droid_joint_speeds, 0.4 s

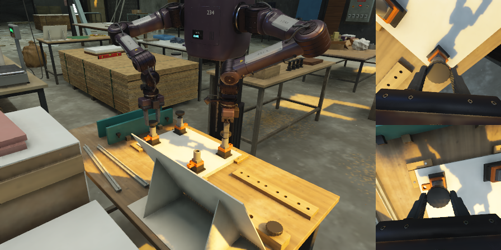R joints 73 32 -102 105 -73 -19 84, 381 -98 131, 0 0 -100, -97 23 0, 47. L joints 76 63 -120 132 -60 -32 -86, 251 221 129, 0 -1 -100, -84 -54 0, 47. Torso joints 878. Base. Camera 1128 744 625, -70 -58 -42, -65 76 1

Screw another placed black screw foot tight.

[0.01, -0.01, -0.02, -0.01, 0.00, 0.01, 2.18, 0.63, 0.16, -0.07, -0.18, -0.01, 0.05, 0.04, -2.12, 0.63, -0.001, 0.000, 0.000, 0.000]
